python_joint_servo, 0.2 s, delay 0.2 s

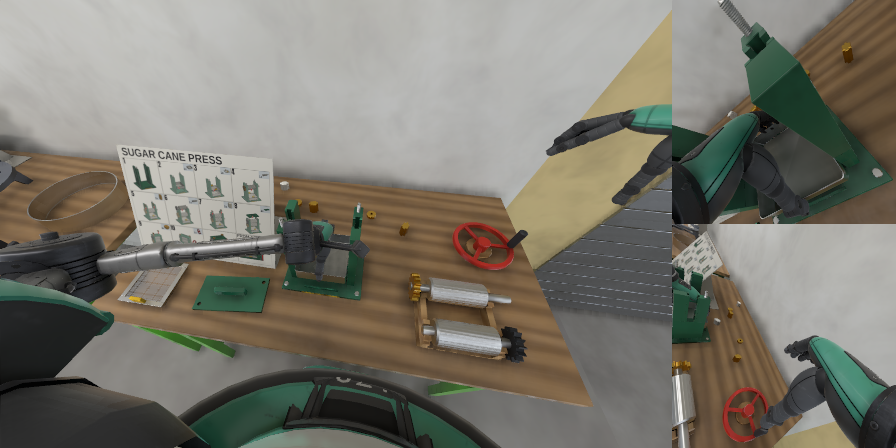R joints 22 75 0 103 108 -70 -28, 463 -340 341, 11 21 -97, 71 67 23, 96, tips 15 -12 123, 21 106 124, 4 106 125, -13 107 122, -28 104 102. L joints 46 48 -75 125 18 -81 77, 395 100 76, -1 1 -100, -100 -2 1, 96, tips 15 20 118, 21 -116 117, 4 -116 120, -13 -116 117, -28 -109 99. Torso joints 341. Base. Head 10 48. Camera 95 14 573, 63 12 -77, 17 -98 -1
right.servo_j([0.383, 1.310, 0.009, 1.795, 1.877, -1.229, -0.496])
right.gripper.move(0.096)
right.move_thumb(0.015, -0.012, 0.123)
right.move_index(0.021, 0.106, 0.124)
right.move_middle(0.004, 0.106, 0.125)
right.move_ring(-0.013, 0.107, 0.122)
right.move_little(-0.028, 0.104, 0.102)
left.servo_j([0.798, 0.840, -1.317, 2.190, 0.310, -1.414, 1.351])
left.gripper.move(0.096)
left.move_thumb(0.015, 0.020, 0.118)
left.move_index(0.021, -0.116, 0.117)
left.move_middle(0.004, -0.116, 0.120)
left.move_ring(-0.013, -0.116, 0.117)
left.move_little(-0.028, -0.109, 0.099)
torso.move(0.341)
base.move(0.000, 0.000, 0.000)
head.move(0.174, 0.839)

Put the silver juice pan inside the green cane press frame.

right.servo_j([0.379, 1.310, 0.010, 1.795, 1.877, -1.228, -0.497])
left.servo_j([0.766, 0.830, -1.336, 2.149, 0.264, -1.371, 1.370])
left.move_thumb(0.015, -0.004, 0.124)
left.move_index(0.020, -0.103, 0.122)
left.move_middle(0.004, -0.108, 0.121)
left.move_ring(-0.012, -0.108, 0.120)
torso.move(0.342)
